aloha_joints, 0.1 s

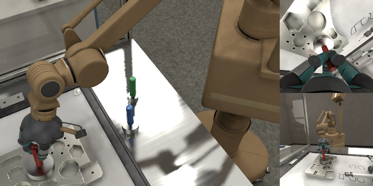R joints -47 68 119 9 70 -19, 553 617 127, 12 36 -93, 40 83 38, 8, tips 0 -5 116, 11 6 121, -22 12 119. Torso joints 255. Camera 192 922 850, 18 -60 -78, -96 -28 0
[-0.827, 1.179, 2.069, 0.162, 1.216, -0.333, 0.06, 0.000, -0.005, 0.116, 0.011, 0.006, 0.121, -0.022, 0.012, 0.119, 0.255]

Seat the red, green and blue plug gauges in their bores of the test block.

[-0.835, 1.222, 1.998, 0.135, 1.276, -0.315, 0.00, -0.002, -0.001, 0.113, -0.019, -0.004, 0.090, 0.007, -0.001, 0.087, 0.255]
